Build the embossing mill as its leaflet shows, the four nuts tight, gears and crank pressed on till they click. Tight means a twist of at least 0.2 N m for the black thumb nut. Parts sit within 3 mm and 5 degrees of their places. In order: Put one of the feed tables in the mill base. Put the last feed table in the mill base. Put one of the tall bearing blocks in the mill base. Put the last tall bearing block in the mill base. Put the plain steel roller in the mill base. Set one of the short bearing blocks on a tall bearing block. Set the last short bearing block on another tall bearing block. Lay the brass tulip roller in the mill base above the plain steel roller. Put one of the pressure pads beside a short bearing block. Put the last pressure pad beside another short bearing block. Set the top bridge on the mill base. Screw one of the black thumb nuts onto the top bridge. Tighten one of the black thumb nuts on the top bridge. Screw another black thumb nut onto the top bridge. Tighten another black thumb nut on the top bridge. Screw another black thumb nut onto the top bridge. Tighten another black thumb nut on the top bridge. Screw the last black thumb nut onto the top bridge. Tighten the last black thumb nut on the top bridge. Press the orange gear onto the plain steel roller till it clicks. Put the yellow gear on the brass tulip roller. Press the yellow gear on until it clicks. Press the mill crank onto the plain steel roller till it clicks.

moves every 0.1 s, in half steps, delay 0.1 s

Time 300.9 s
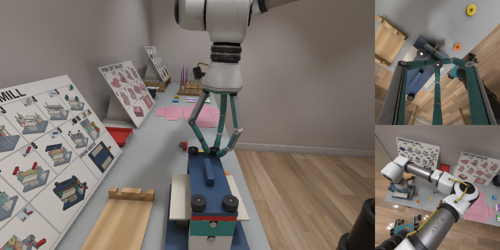C522 R520554349500600500600500504018t500485699i514508699m487508699e539466435

R504496500500654500500
R504496500500652500500e506508506
R504496500500652500500
R505496498500654500500
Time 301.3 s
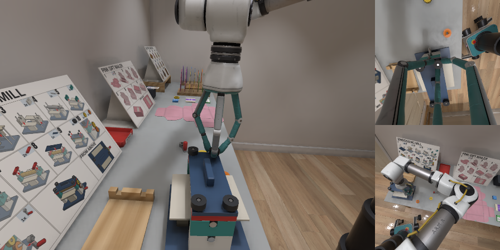C522 R520554350500600500570500429018t500485699i515508699m487508699e539468435

R505496498500646500500
R505496498500608500500
Ri471483486
hold
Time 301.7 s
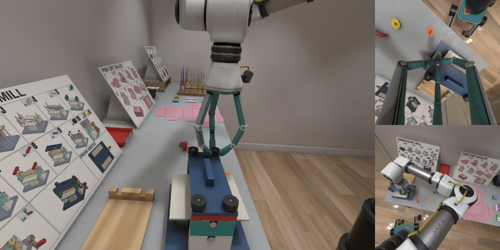C522 R520554350500600500507500400018t500485699i515508699m487508699e540470435

R504496497500510500500
hold
hold
hold
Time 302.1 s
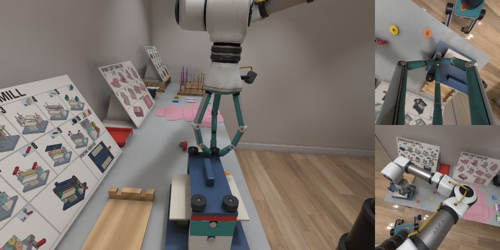C522 R520554350500600500499500400018t500485699i514508699m487508699e540470435

R504496497500498500500t500516495i478487491m522489491
R504496497500488500500t500506498i492495497m508496497
R504496497500450500500t500499500i501500500m499500500
R504496497500406500500t500499500i501501500m499501500e498484504
R504496497500374500500t500499500i502500500m499502500
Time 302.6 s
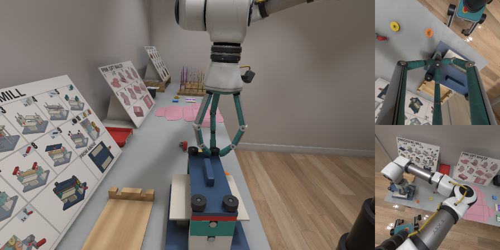C522 R520554350500600500512500401022t500483699i515509699m485508699e540470435

R504498497500356500500t500499500i502501500m500502500
R503498499500350500500t500495500i505502500m496503500
R503498499500348500500t500493500
R501498498500348500500t500494500i503502500m496502500e496484503
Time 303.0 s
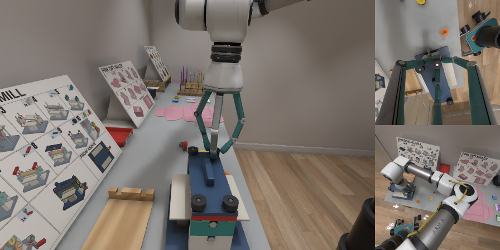C522 R520554350500600500577500437029t500479699i519511699m482511699e539468435

R503498499499348502500t500498500
R503498499499346502500
R504498500500346500500m499500500
R503496499500346500500
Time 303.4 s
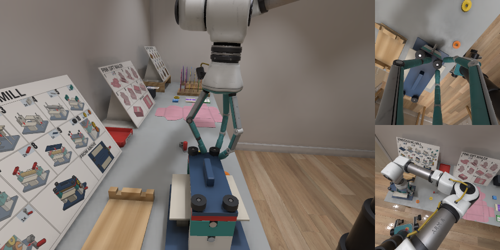C522 R520554350500600500599500514035t500475699i521512699m480512699e539466435

R501498498500346500500e497486501
R501498498500346500500
R501498498499346502500
R503498499499348502500
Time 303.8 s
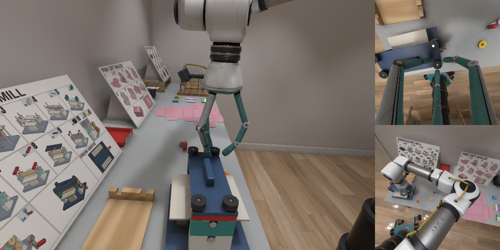C522 R520554350501600500556500583036t500476699i521512699m479512699e538464434

R504498500499348502500
R503498499500348500500e498484504
R503498499500346500500
R502496496500346500500
